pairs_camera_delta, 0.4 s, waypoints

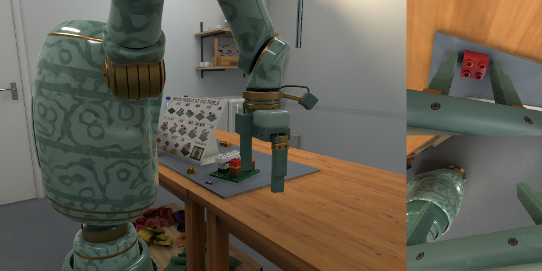R 105 70 552, 1 98 20, 30 19 -94, 110. L -321 36 1619, 2 98 20, 79 -13 59, 45. Base. Camera 386, -1 -98 -20

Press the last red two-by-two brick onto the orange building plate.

R: position x=+0 y=+0 z=+0 | L: position x=-1 y=+3 z=+0 rotation rx=+0.1 ry=+0.0 rz=+0.0 grip=-15
